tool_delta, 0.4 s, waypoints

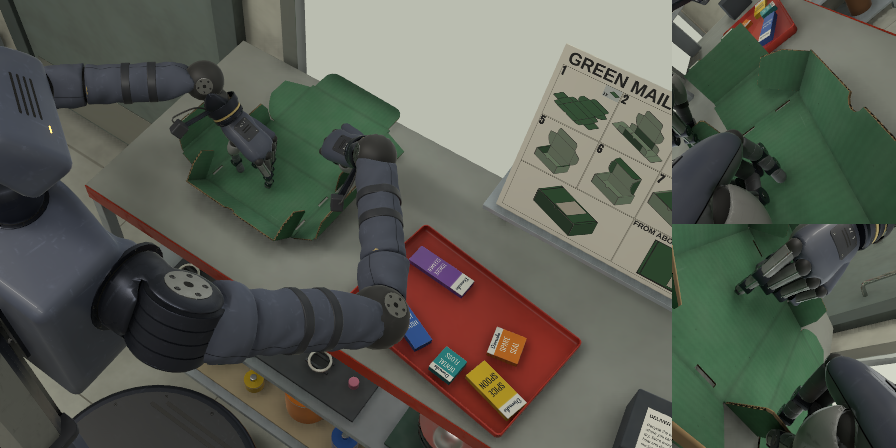R 33 1319 1031, 26 90 34, -79 0 62, 0, tips 15 39 124, 17 50 125, 6 44 65, -9 41 58, -21 40 52. L -154 1353 1033, 2 100 1, -82 1 57, 34, tips 15 -13 124, 14 -80 125, 6 -44 72, -10 -40 64, -21 -40 58. Base. Camera 1370, 0 83 56, 100 -1 0

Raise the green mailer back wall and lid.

R509503486500501500500t504532484i507468480m500501498r499501499l500500500 L504505524499502500498t500498501i501500501m500500499r500500500l500500500 B500500500
